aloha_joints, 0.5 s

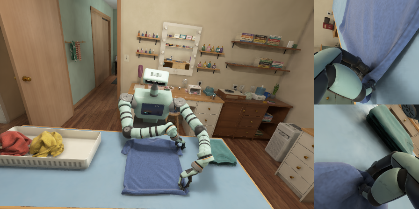R joints 83 7 -55 87 89 -84 20, 423 202 814, 0 0 -100, 0 100 0, 0, tips 14 39 99, 17 50 103, 3 49 102. L joints 78 41 -38 55 111 -76 -60, 728 171 812, 43 0 -90, 0 100 0, 0, tips 14 -37 100, 18 -48 102, 4 -50 103. Torso joints 129. Base. Camera 1221 -96 1514, -91 11 -41, 7 99 11
[1.362, 0.720, -0.662, 0.966, 1.945, -1.319, -1.055, 0.00, 0.014, -0.037, 0.100, 0.018, -0.048, 0.102, 0.004, -0.050, 0.103, 1.452, 0.128, -0.958, 1.521, 1.553, -1.471, 0.348, 0.00, 0.014, 0.039, 0.099, 0.017, 0.050, 0.103, 0.003, 0.049, 0.102, 0.129, 0.000, 0.000, 0.000]

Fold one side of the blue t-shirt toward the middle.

[1.364, 0.718, -0.664, 0.961, 1.943, -1.320, -1.057, 0.00, 0.018, -0.064, 0.084, 0.016, -0.027, 0.093, 0.004, -0.039, 0.099, 1.453, 0.128, -0.957, 1.519, 1.554, -1.471, 0.346, 0.00, 0.018, 0.064, 0.085, 0.016, 0.026, 0.092, 0.004, 0.039, 0.099, 0.129, 0.000, 0.000, 0.000]
